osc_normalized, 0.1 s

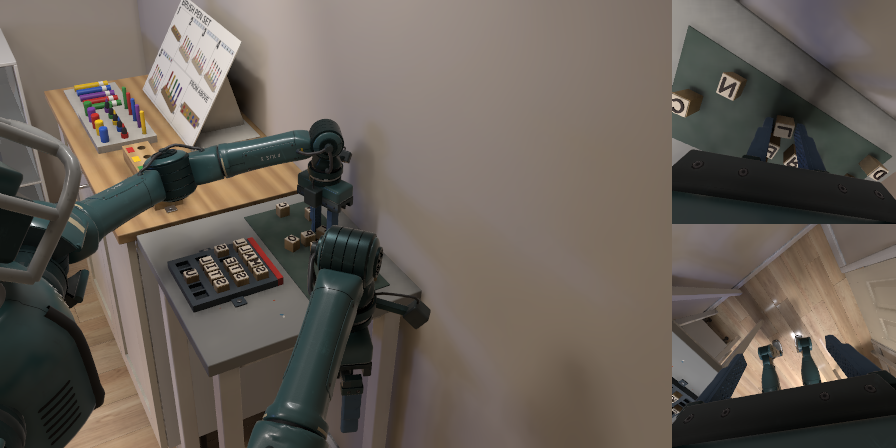R 478 -65 169, 0 0 -100, 0 -100 0, 110. L 531 493 26, 0 0 -100, 65 -76 0, 31. Base. Camera 359 -667 837, 14 82 -56, 99 -14 3

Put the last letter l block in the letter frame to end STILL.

[0.000, 0.000, 0.000, 0.000, 0.000, 0.000, -1.00, 0.000, 0.000, 0.000, 0.000, 0.000, 0.000, 0.75, 0.000, 0.000, 0.000]
